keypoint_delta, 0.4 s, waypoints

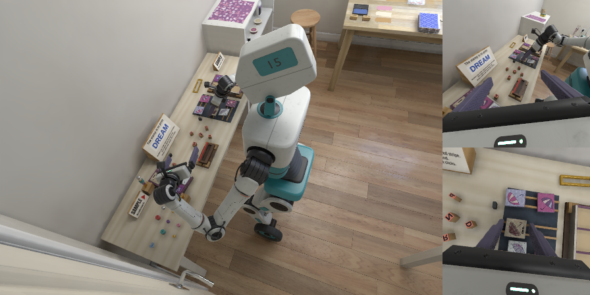R -196 1139 979, -40 90 15, 35 0 94, 67. L -286 925 549, 5 47 88, 94 -31 11, 128. Base. Camera 1181, -11 85 52, 99 12 0

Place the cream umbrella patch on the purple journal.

R500511502500500500499500500 B500500500
